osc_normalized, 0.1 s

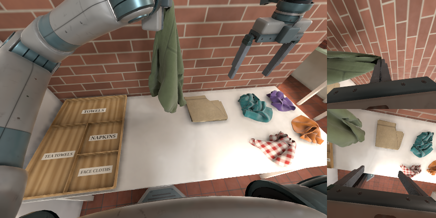R 475 -373 1312, 0 0 -100, 0 -100 0, 128. L 645 -81 1495, 91 -37 -18, 17 -7 98, 3. Base. Head -7 51. Camera 132 -11 1570, 63 -7 -78, -11 -99 0

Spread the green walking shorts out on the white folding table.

[0.000, 0.000, 0.000, 0.000, 0.000, 0.000, -1.00, 0.000, 0.000, 0.000, 0.000, 0.000, 0.000, 0.96, 0.000, 0.000, 0.000, 0.000, 0.000]
